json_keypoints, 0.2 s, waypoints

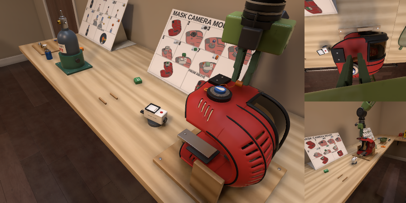R 818 -242 230, 0 1 -100, -26 -97 0, 14. Camera 382 -217 462, 74 32 -59, 40 -92 1
{"arm": {"points": [818.2, -243.0, 350.2, 822.3, -225.8, 230.3, 813.5, -258.8, 230.1]}}

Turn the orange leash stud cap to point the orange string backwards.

{"arm": {"points": [816.6, -249.7, 340.6, 820.5, -239.6, 220.7, 812.3, -258.1, 220.6]}}
